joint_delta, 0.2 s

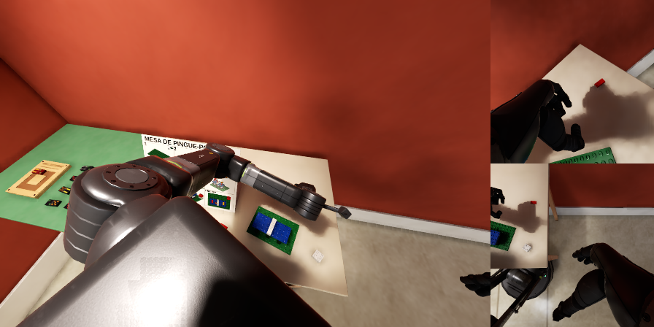R joints 67 79 -65 111 -80 84 -143, 333 -330 308, -57 29 -77, 81 8 -57, 96, tips 15 -12 123, 21 106 124, 4 106 125, -13 107 122, -28 104 102. L joints 49 23 -85 104 13 -93 101, 419 46 101, 3 -4 -100, -94 -34 -2, 21, tips 16 -19 107, 17 -67 108, 6 -43 74, -10 -40 66, -21 -40 59. Torso joints 397. Base. Head 40 52. Camera 49 46 722, 47 40 -79, 64 -77 0

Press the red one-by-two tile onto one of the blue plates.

R501500501500501501500500 L516464503424514521485496t500499499i500503499m500500500r500500500l500500500 B500500500
